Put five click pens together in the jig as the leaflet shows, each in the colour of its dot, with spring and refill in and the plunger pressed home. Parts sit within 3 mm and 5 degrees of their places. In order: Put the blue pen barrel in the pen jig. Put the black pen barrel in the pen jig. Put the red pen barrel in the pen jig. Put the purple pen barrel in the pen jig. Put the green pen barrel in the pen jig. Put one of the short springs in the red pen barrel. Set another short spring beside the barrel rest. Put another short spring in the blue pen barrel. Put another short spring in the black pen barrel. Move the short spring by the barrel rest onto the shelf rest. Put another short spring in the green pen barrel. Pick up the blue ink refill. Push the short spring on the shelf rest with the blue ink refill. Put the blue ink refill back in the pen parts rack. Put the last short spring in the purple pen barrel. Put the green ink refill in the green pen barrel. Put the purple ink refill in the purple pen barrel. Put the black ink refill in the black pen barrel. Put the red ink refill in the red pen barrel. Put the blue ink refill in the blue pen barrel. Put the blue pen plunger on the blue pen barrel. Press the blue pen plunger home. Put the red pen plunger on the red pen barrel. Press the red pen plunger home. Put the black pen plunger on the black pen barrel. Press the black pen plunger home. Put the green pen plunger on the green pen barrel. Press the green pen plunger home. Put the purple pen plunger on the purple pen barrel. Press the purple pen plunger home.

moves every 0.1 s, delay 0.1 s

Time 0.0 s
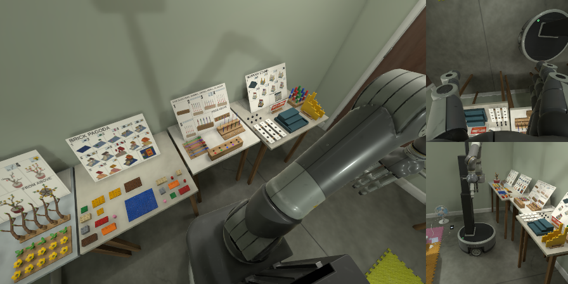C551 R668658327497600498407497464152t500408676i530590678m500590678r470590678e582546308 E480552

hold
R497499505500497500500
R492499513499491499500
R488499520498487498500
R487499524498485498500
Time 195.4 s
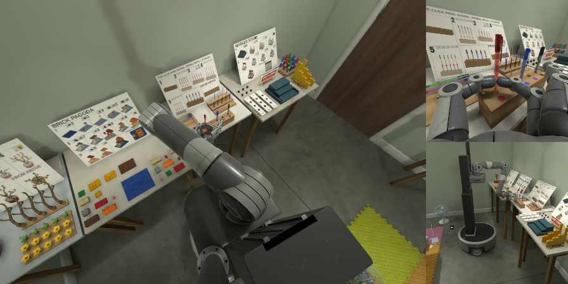C559 R490709407507498600600499493000t500486658i530601673m500509659r470601673e450618343 E475560

R500507500e503506503
R499506500
R500504499
R500503499
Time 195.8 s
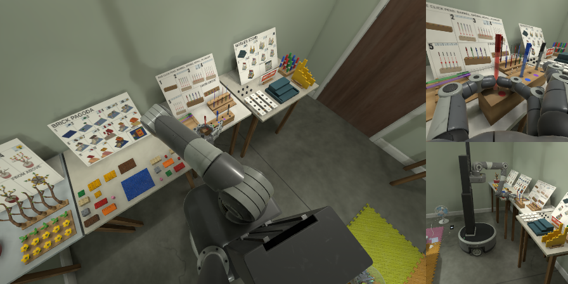C559 R490712407507498600600499493000t500486658i530601673m500509659r470601673e451621343 E475560

hold
Rt500504498i500499500m500498500r500499501
hold
Rt500503499r500499500
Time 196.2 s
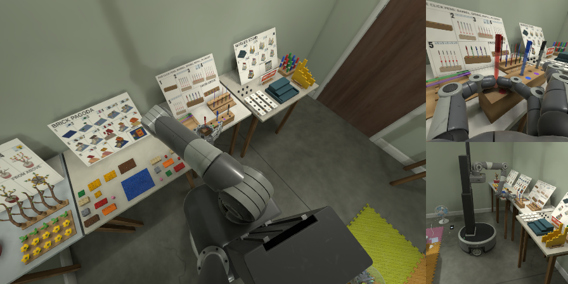C559 R490712407507499600600499493000t500486658i530600674m500509659r470601673e451621343 E475560

Rt500501499i500501500m500499499
Rt500499500m500500499r500501499
Rt500497500m500502500
Rt500496500m500504500
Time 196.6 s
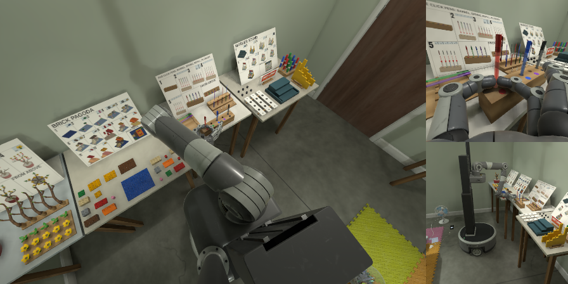C559 R490712407507499600600499493000t500486658i530601673m500510659r470600674e451621343 E475560

Rt500495500i500504498m500506500r500505498
Rt500497500i500513492m500505500r500512493
Ri500516490m500504501r500517489
Ri500515489r500516489
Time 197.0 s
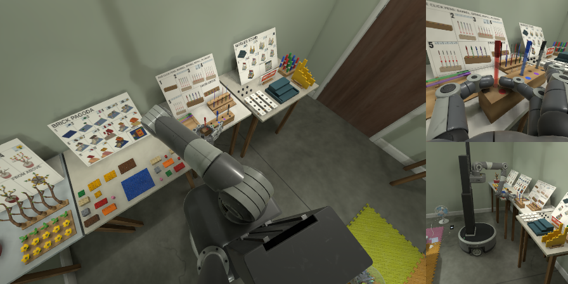C559 R490712407507499600600499493010t500481658i530605671m500515659r470606671e451621343 E475560

Ri500512491r500512491
Ri500508493r500507494
hold
Ri500501499r500504496
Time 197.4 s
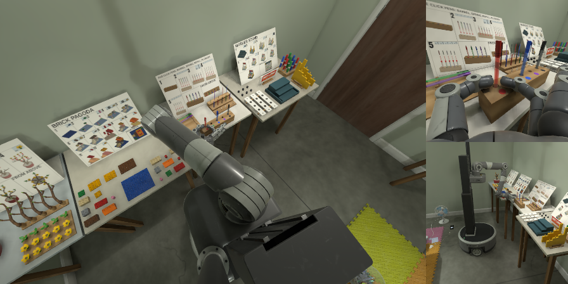C559 R490712407507499600600499493012t500481658i530623659m500516660r470622660e451621343 E475560

Ri500505496
Ri500505496
Rr500503497
Rr500503497
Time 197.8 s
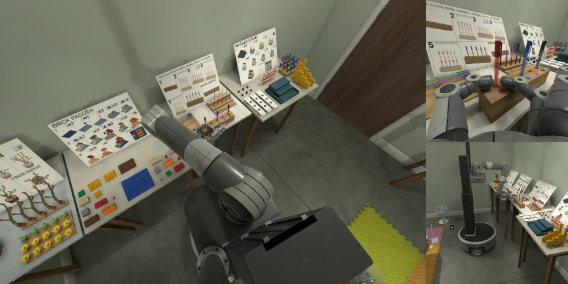C559 R490712407507499600600499493012t500481658i530624658m500517660r470621660e451621343 E475560

hold
Rr500503497
hold
Rr500503497
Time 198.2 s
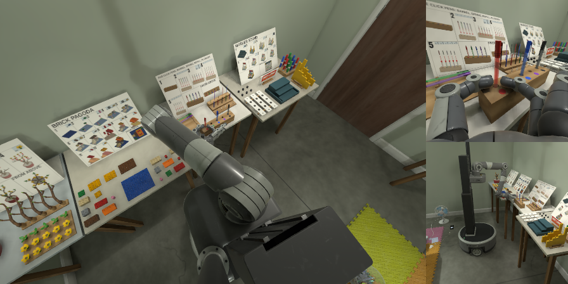C559 R490712407507499600600499493012t500481658i530623658m500517660r470620661e451621343 E475560

R501499499r500503497
R500494490r500503497
R499487480r500506494
R499475480498501502500
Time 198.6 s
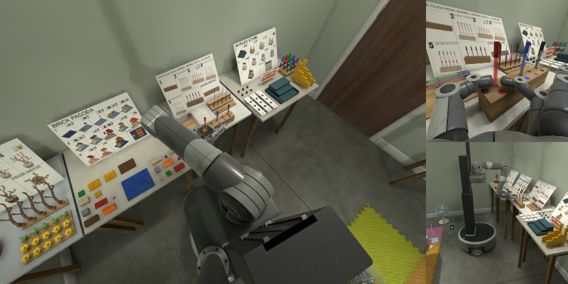C559 R490711405507499600600499493012t500481658i530623658m500517660r470618663e450621342 E475560

R499464487496502503500e500452498
R497463495493504505500e508438501
R494468499490505506500
R490474501488506507500
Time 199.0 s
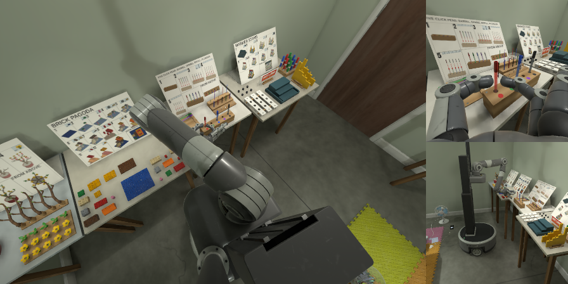C559 R489698399510506599599503490012t500481658i530623658m500517660r470619662e449601339 E475560

R488479502487506508500
R486482504487506508500
R486484504487506507500
R486486504487506507500
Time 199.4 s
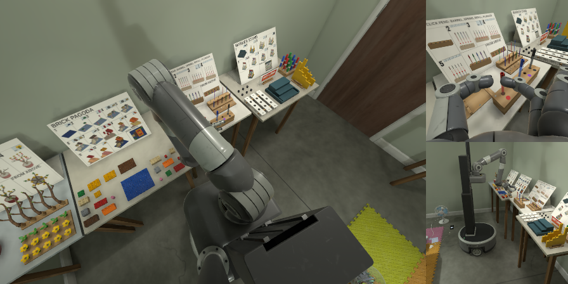C559 R484689399517526595597512479012t500481658i530623658m500517660r470619662e462573340 E475560

R485488506487506508500
R484491507486505508500
R485493507486505508500
R486495507486506508500
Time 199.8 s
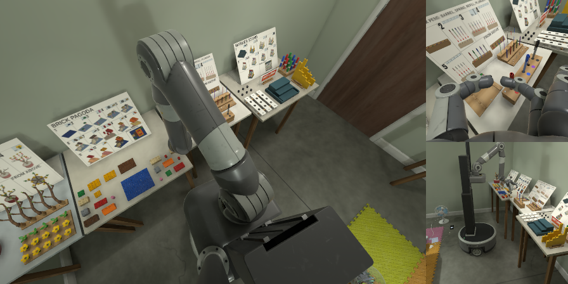C559 R478684402522546586593517468012t500481658i530623658m500517660r470619662e476555337 E475560

R486497508486506508500
R487499509486505508500
R489500510487506508500
R489502509487506508500e518493504
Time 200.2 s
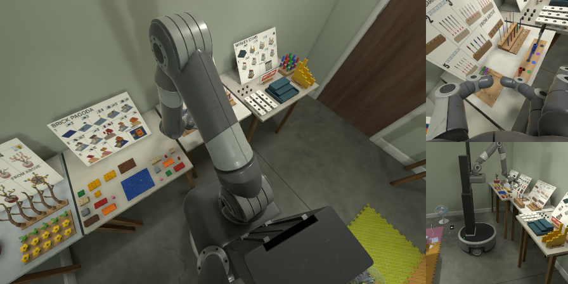C559 R472684404522564573587520456012t500481658i530623658m500517660r470619662e486546334 E475560

R488503510486505508500
R488505512486505508500
R487506513487506508500
R487507513487506508500
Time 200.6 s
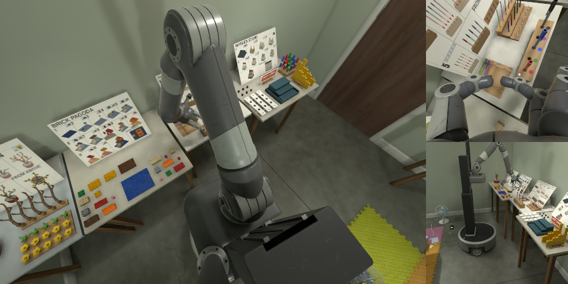C559 R466686408520580557580520444012t500481658i530623658m500517660r470619662e492545337 E475560

R488507513487505508500
R490508514487505508500
R490509515486506508500
R490512514486506508500
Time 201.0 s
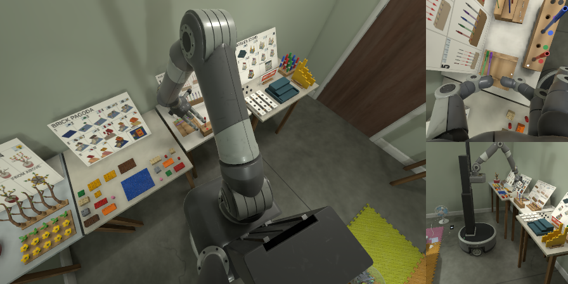C559 R461690414514591539573517433012t500481658i530623658m500517660r470619662e499549345 E475560

R491515513487505508500
R491523514488505508500
R490532516488505508500
R492539515489504507500
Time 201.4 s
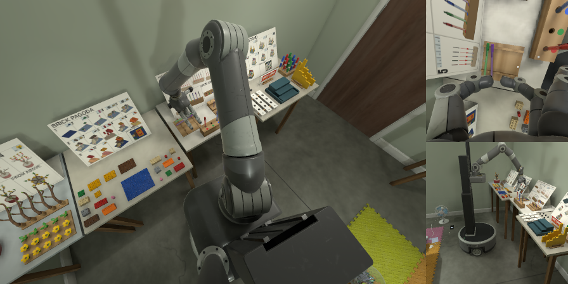C559 R456697419506598519564511424012t500481658i530623658m500517660r470619662e508562358 E475560

R495540513492504505500e511547525
R497536508495503503500
R497531505498501502500
R499526502
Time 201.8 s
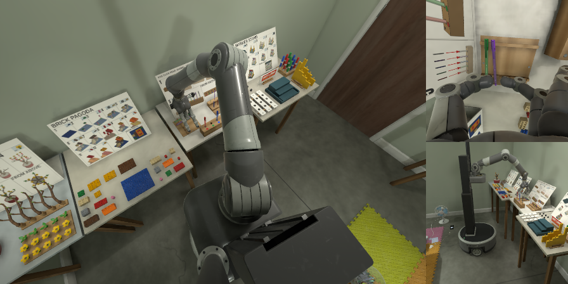C559 R453713424499600505559504419012t500481658i530623658m500517660r470619662e512582369 E475560

R501522500500500501500
R501513500
hold
hold
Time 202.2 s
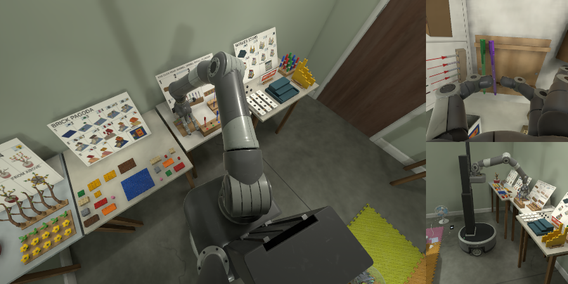C559 R453723425498600504559504419012t500481658i530623658m500517660r470619662e511589371 E475560

hold
hold
hold
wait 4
R499503500501500500500
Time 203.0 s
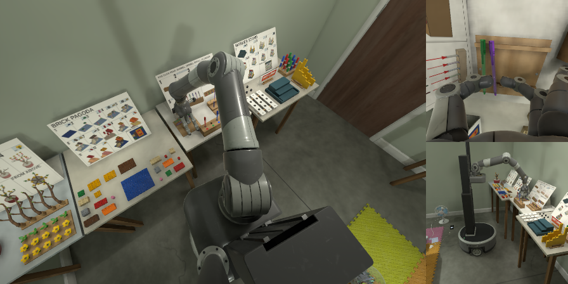C559 R453723425498600504559505419012t500481658i530623658m500517660r470619662e511589371 E475560

R497505501
R497506501
R498506500500501500500
R499505499
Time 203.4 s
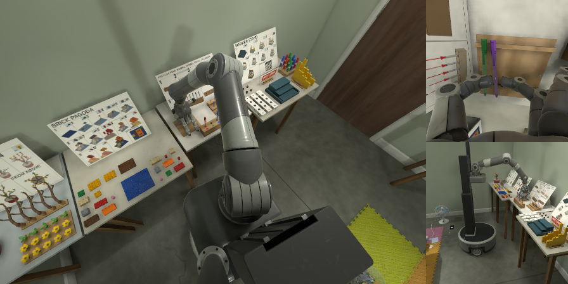C559 R452725425498600505559505419012t500481658i530623658m500517660r470619662e510590371 E475560

R499504500
R500503500
R500502500
R500501500
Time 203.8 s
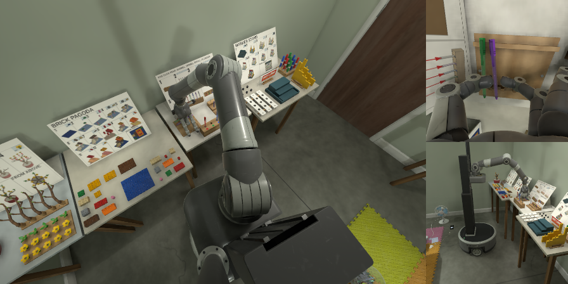C559 R451727425498600505558505419012t500481658i530623658m500517660r470619662e509591372 E475560

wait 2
R500501500t500505500m500495500
R500502500
Rm500495500
R500502499t500503501m500495500
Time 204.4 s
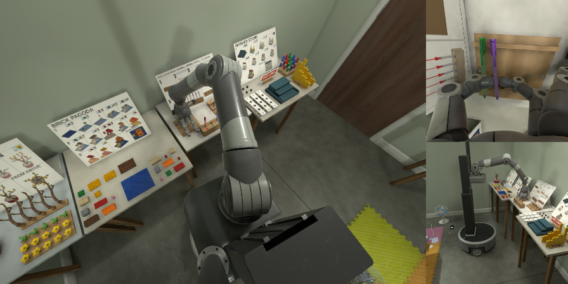C559 R451727425498600505558505419006t500484657i530623658m500513660r470619662e509592372 E475560

Rt500503501m500495500
R500502499t500499500i500501499m500498499
Rt500501498i500498501m500496497r500503497
Ri500494505r500499501
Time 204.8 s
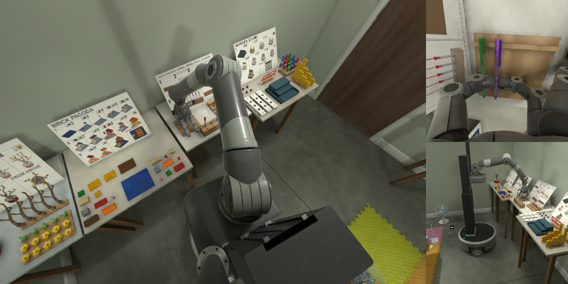C559 R451727425498600505558506419001t500486658i530623658m500511661r470619662e509591372 E475560

Rt500503499i500493506m500495498r500496503
Rt500503499i500495504r500496503
Ri500497502r500495503
R500502500i500497502r500494504
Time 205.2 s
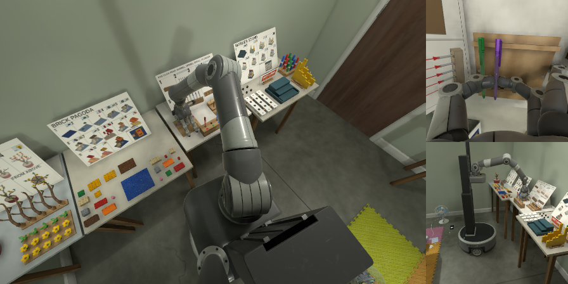C559 R451727425498600505558506419001t500485657i530615665m500510660r470616664e509591372 E475560

Rr500493505
Ri500496503r500492505
hold
hold
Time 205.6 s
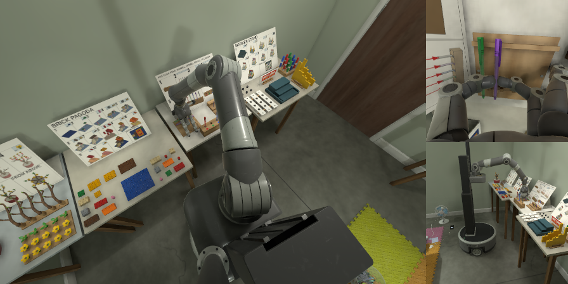C559 R451727425498600505558505419001t500485658i530613667m500510660r470613666e509592372 E475560

R499498501i500499501r500492505
R500495501
R500492502t500504498r500492505
R499491502
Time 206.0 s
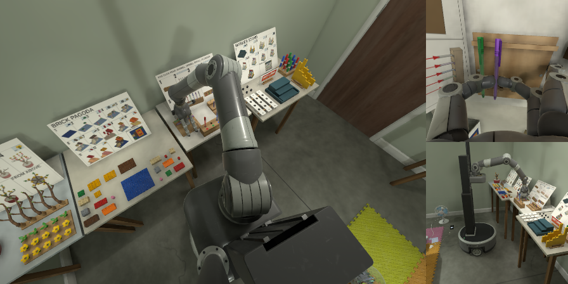C559 R452726424498600505559505419001t500485658i530610669m500510660r470611668e509591371 E475560

R498491502m500496498r500492505
R498492501
R498494501
hold
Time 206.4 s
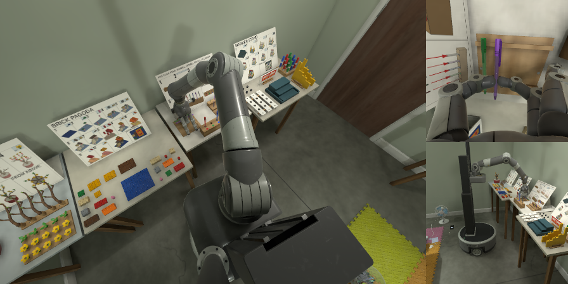C559 R451723425498600505559505419001t500485658i530609669m500510660r470607670e510589371 E475560

hold
hold
R500489499
R501477499
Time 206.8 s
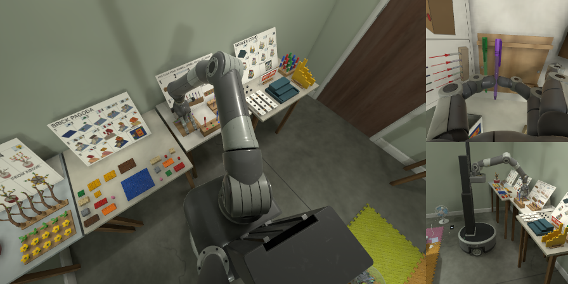C559 R451722425498600505558505419001t500485658i530609669m500510660r470605671e510588371 E475560

R502468501
R502464501e516483496
R502462501502498499500e516479493
R504462500506496499500
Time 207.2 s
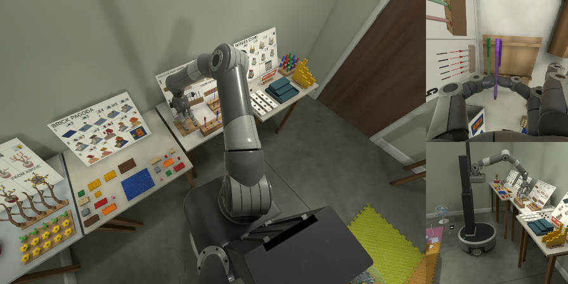C559 R452709425498600505558506419001t500485658i530609669m500510660r470602673e514581369 E475560

R503464498509494498500
R504467497510493497500
R505471497511493497500
R505474497511493497500
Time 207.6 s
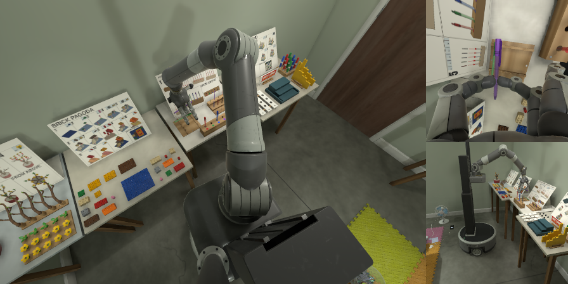C559 R453694425500598518565514425001t500486658i530609669m500510660r470602673e516566362 E475560

R506478497512492497500
R507482498512493497500
R508485498511493497500
R508487498512493497500
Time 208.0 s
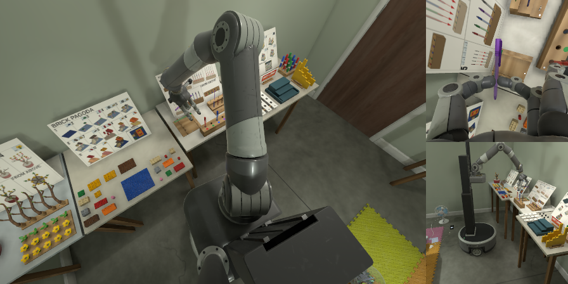C559 R456684424501594535574523437001t500486658i530609669m500510660r470602673e514553352 E475560

R510488498512492497500
R512489498512492497500
R514489498512493497500
R515489498512493497500e503488487
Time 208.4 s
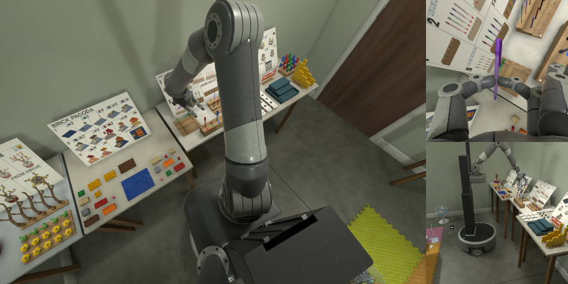C559 R461678425499586551582530451001t500486658i530609669m500510660r470602673e510544343 E475560

R516489499512493497500
R517490500512492498500
R519490500512492498500
R520491499512492497500
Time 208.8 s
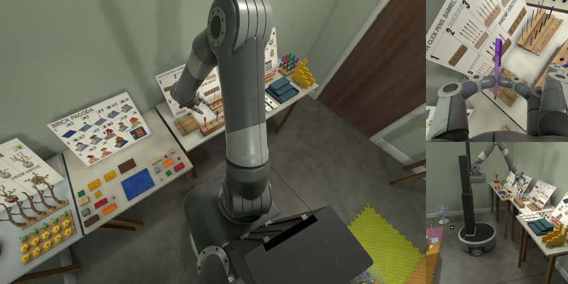C559 R468673424496575566588534466001t500486658i530609669m500510660r470602673e514540339 E475560

R520493500512492497500
R519495500512493498500
R520497501512493498500
R521498501512492498500
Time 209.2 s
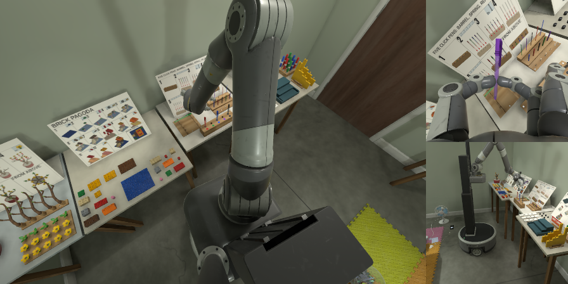C559 R476669425491563577592535483001t500486658i530609669m500510660r470602673e522540339 E475560

R520499501512492498500
R520500501513492497500
R519502500513493497500
R519503500512493498500
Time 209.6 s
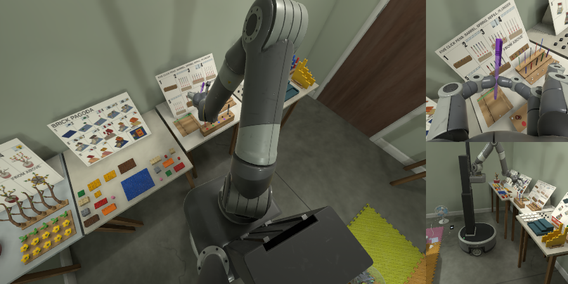C559 R484668425483548586595533501001t500486658i530609669m500510660r470602673e532544343 E475560

R520502501512492498500
R522502501512492497500
R522503500513493497500
R522504500513493498500
